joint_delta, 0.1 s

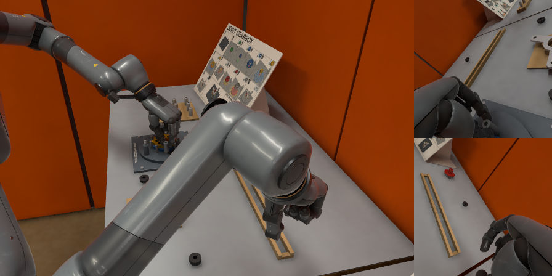R joints 0 38 25 120 54 -93 -12, 479 -441 162, 0 0 -100, 96 28 0, 15, tips 17 24 108, 26 68 109, 6 44 75, -13 40 67. L joints 47 62 -72 124 45 -41 28, 489 44 56, 3 -4 -100, -59 81 -5, 1, tips 16 -34 123, 25 -58 125, 6 -45 63, -14 -43 56. Torso joints 645. Base. Camera 170 -708 559, 44 73 -52, 86 -51 0

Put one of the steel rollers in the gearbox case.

R500500500500500500500501i500499500m500500499r500500500 L500499500500500500500499t502495499i500504498m500500500r500500500 B500500500
